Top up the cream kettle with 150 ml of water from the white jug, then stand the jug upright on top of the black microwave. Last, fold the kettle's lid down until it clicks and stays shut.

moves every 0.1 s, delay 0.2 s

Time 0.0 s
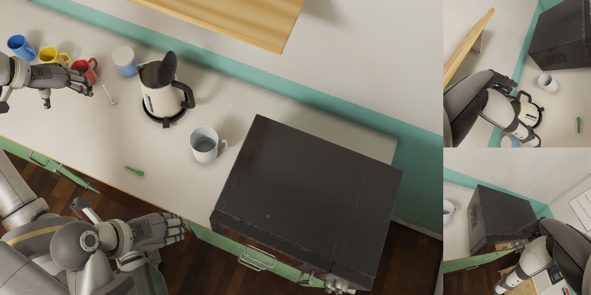C569 R466680274501600501593499536081t513490603i518589604m503589605r489590602l476588586e467666194 L409677349500600499407500463080t513510603i518411604m503411605r489410602l476412586e340695337

hold
R498497499 L498497499
R496489498500500499500e499496502 L496490498500500499500e494491497
R494480498e496490503 L494481498e490480495
R494473499501500499500e492485502 L494474498501500499500e489471493
R497473499e491484502 L497473499e492468493
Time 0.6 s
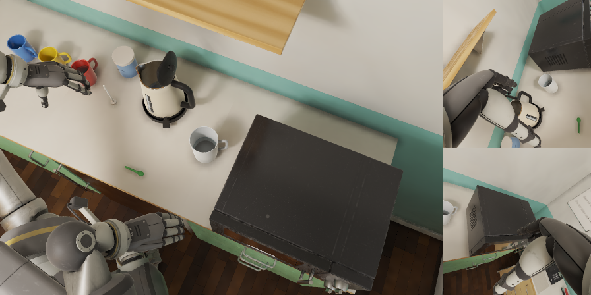C569 R464675273502600501593498536081t513490603i518589604m503589605r489590602l476588586e466664194 L408673349501600499407501463080t513510603i518411604m503411605r489410602l476412586e337691335

R503477500e492484501 L502476500e493470494
R504480501e493484500 L504480501e494472495
R502480501e493483500 L503480501e495473495
R500482501e494484500 L501481501e495475497
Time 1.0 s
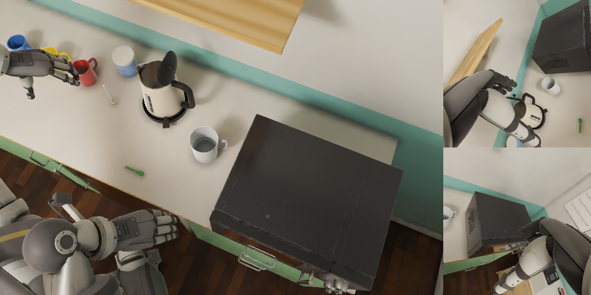C569 R464665273502600502593498536081t513490603i518589604m503589605r489590602l476588586e462657195 L407662348501600500407501463080t513510603i518411604m503411605r489410602l476412586e334677332

R503482501e495484500 L502482501500500500500e496475497
R505484502499500501500e496485501 L504483502e498476498
R504488502e499486500 L505487502499500501500e498480500
R503495501500500501500e502492500 L504494501e499488503
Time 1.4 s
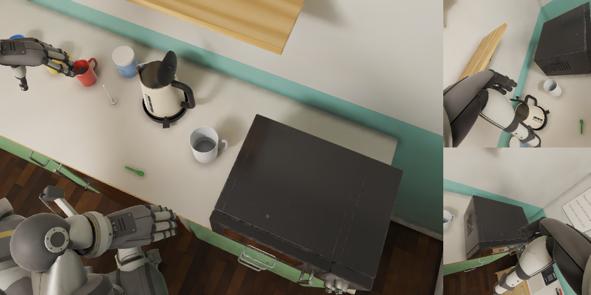C569 R465656273501600501593499536081t513490603i518589604m503589605r489590602l476588586e460650195 L408653349501600500407500463080t513510603i518411604m503411605r489410602l476412586e333666331

R502500500 L502500501
hold
hold
R499498500
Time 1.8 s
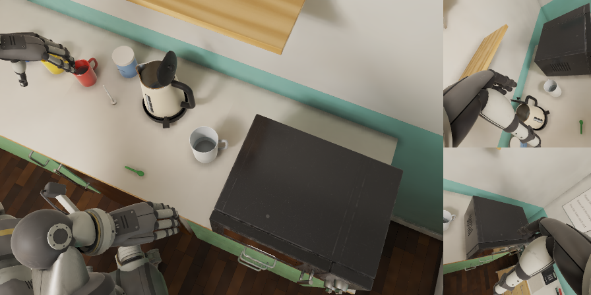C569 R466656274500600501593499536081t513490603i518589604m503589605r489590602l476588586e461648194 L409653349500600499407500463080t513510603i518411604m503411605r489410602l476412586e333664332

hold
Lt500502500i500497499m500499500
L500500500t500508496i500491495m500494497r500497499l500499499
Lt499514492i500485491m500490494r500490495l499494496
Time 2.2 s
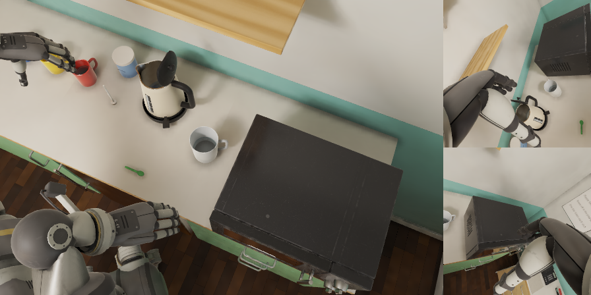C569 R466655274500600501593499536081t513490603i518589604m503589605r489590602l476588586e461648195 L409652349500600499407500463080t513511603i518410604m503410605r489410602l476412586e333663332

Lt498516489i500484489m500483489r500487492l499491493
Lt500513490i500486489m500488491r500486490l498485486
Lt500508493i500490491m500491493l499489489
Lm500494495r500493494
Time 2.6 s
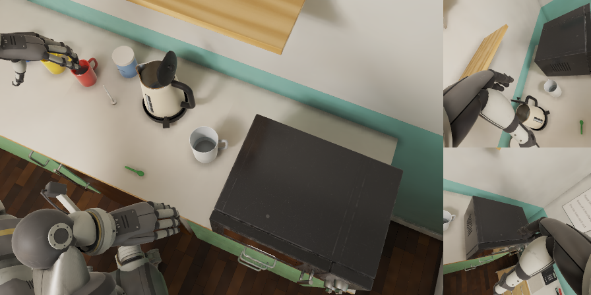C569 R466655274500600501593499536081t513490603i518589604m503589605r489590602l476588586e461648195 L409652349500600499407500463080t511527593i518394596m503395596r489397595l476405580e332664332

Lt501502498r500495496
Lt501500500i500504503m500501501r500502501l500501501
L502503501499500499500t501496503i500507505m500505504r500505504
L505507502498500498500t500496504
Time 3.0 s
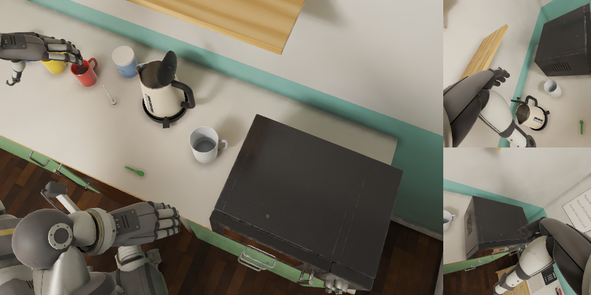C569 R466655274500600501593499536081t513490603i518589604m503589605r489590602l476588586e461648195 L409653349500600499407500463080t513531589i518391591m503390591r489391589l476399575e332664332

L508514505496499497500t500496504i500504503m500505504r500504503
L510520507495499495500t500497503i500502502l500499499
L515528508492498493500t500497502
L519534510490498490500t500499501i500502501
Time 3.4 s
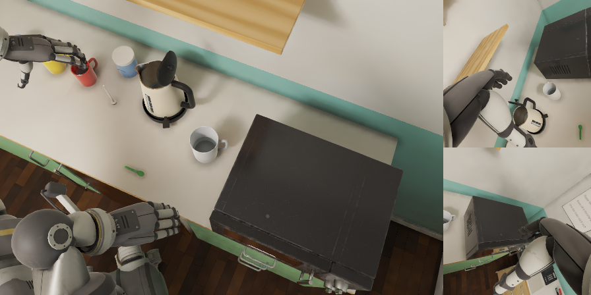C569 R466655274500600501593499536081t513490603i518589604m503589605r489590602l476588586e461648195 L412658351505600494407502462080t513526594i518397596m503396597r489397594l476401577e333669335

L521539512489497489500t500493503i500505502m500503501
L521542512489497489500t500499501i500500499m500501500
L521541510489497489500i500498499e537580526
L521537508490497490500t500502499i500497499m500499500
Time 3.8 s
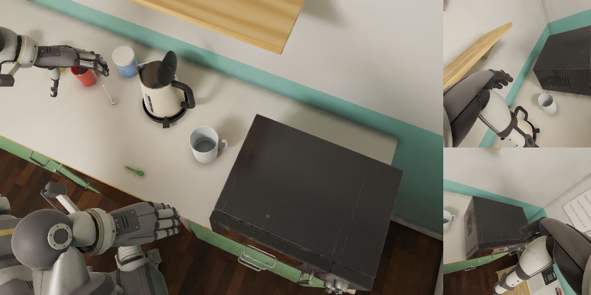C569 R465655274500600501593499536081t513490603i518589604m503589605r489590602l476588586e461648195 L422677355523595477410511457080t513522597i518400597m503398597r489397594l476401577e337692346

L519537508490496490500
L518539508490495489500
L518543508489494488500
L518544509489493487500
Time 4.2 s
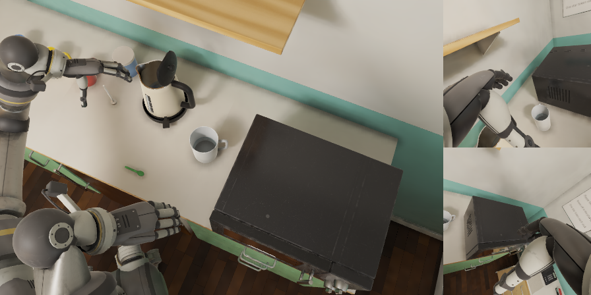C569 R466655274500600501593499536081t513490603i518589604m503589605r489590602l476588586e461648195 L431694358540585465416519449080t513523596i518398596m503398597r489397594l476401577e356725350

L517544509489493487500
L515545507489492488500
L514545506489492488500
L513543505489491487500
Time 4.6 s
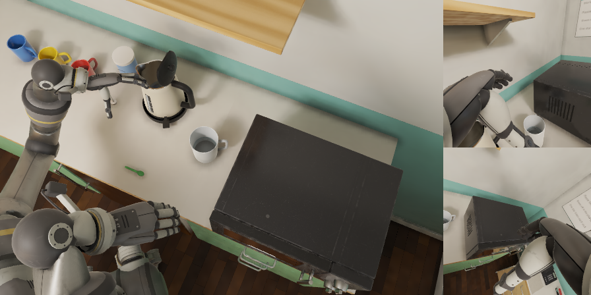C569 R466655274500600501593499536081t513490603i518589604m503589605r489590602l476588586e461648195 L439713361559569458427524436080t513523596i518398596m503398598r489397594l476401577e363751339

L512542504490491488500
L511542502490490488500
L510542502490489488500
L510542500490489489500
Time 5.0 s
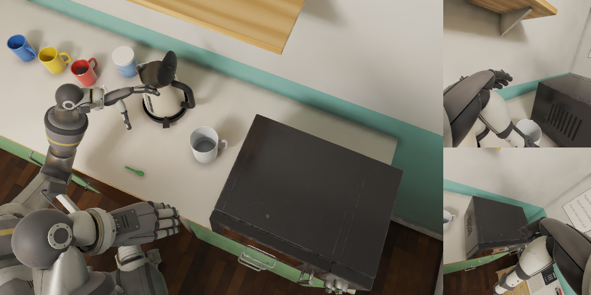C569 R466655274500600501593499536081t513490603i518589604m503589605r489590602l476588586e461648195 L445731363577549459442526423080t513523596i518398596m503398598r489397594l476401577e366771322

L511541499490489489500
L511541499490489489500
L510540499491488490500e505517455
L509539499491487490500e495512461
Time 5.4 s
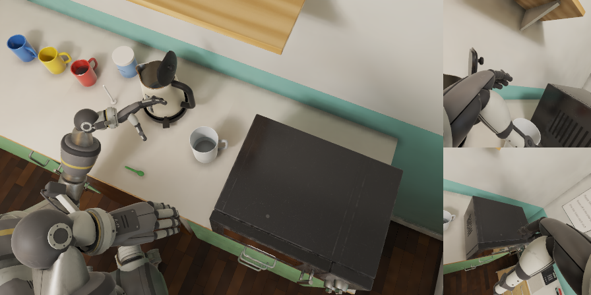C569 R466655274500600501593499536081t513490603i518589604m503589605r489590602l476588586e461648195 L450748362590529467460522411080t513523596i518398596m503398598r489397594l476401577e370783302

L509540498490487490500e489510467
L509539497490487491500e489508471
L510537497491487492500e492505474
L509534497491487492500e495503478
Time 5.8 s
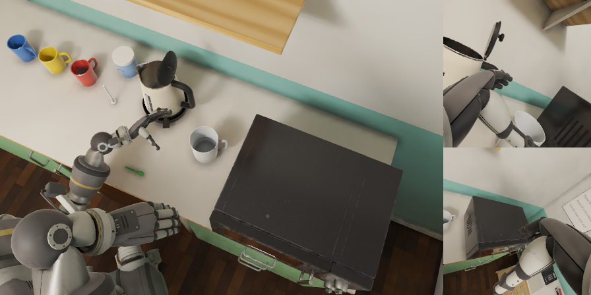C569 R466655274500600501593499536081t513490603i518589604m503589605r489590602l476588586e461648195 L454764362598513482480513403080t513523596i518398596m503398598r489397594l476401577e367788287

L507531497492488493500e497503481
L506525497493490494500e501503485
L505520497495492495500e503502487
L504514498496494497500e505501490
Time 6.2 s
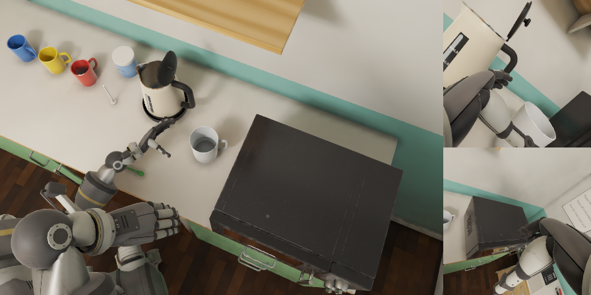C569 R466655274500600501593499536081t513490603i518589604m503589605r489590602l476588586e461648195 L457775361600503496496504400080t513523596i518398596m503398598r489397594l476401577e365789278

L502509499497496498500e505500493
Le504500496
hold
hold
